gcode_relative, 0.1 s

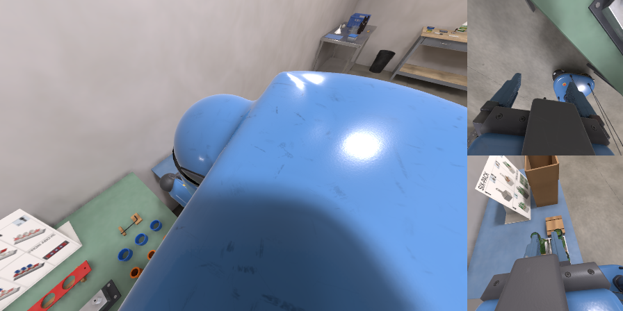R 271 -496 294, -38 -71 -59, -88 47 0, 26. L 520 481 253, 0 0 -100, 0 -100 0, 94. Base. Head -80 51. Camera 43 -74 991, 11 -62 -78, -98 -17 0

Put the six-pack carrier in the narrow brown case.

T1 G91 G1 X0.7 Y-0.3 Z-8.5
